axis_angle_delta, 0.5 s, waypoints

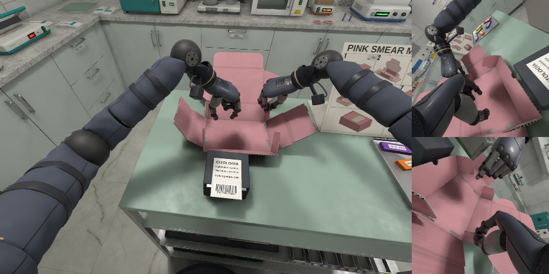R 655 -227 941, 25 -4 -97, 16 99 0, 0, tips 16 40 124, 25 51 125, 9 53 124, -10 43 56, -22 42 51. L 563 -58 982, 7 0 -100, -8 100 0, 22, tips 15 -21 124, 15 -73 125, 6 -44 74, -10 -41 66, -21 -39 60. Base. Head 0 49. Camera 128 0 1380, 66 0 -75, 0 -100 0

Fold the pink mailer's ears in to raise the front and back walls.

right position: 0.0 0.0 0.0; rotation: 0.23 0.08 -0.97 0.3; thumb: 0.4 3.1 -1.6; index: -0.7 -1.8 -0.9; middle: -0.4 -1.3 -0.6; ring: 0.0 -0.1 0.0; little: 0.1 -0.1 0.1
left position: 1.0 -1.0 0.2; rotation: 0.42 0.78 -0.46 6.4; gripper: 2.2; thumb: 0.0 0.0 0.0; index: 0.0 0.1 0.0; middle: 0.0 0.0 0.0; ring: 0.0 0.0 0.0; little: 0.0 0.0 0.0
base: 0.0 0.0 0.0
head: 0.1 -0.1
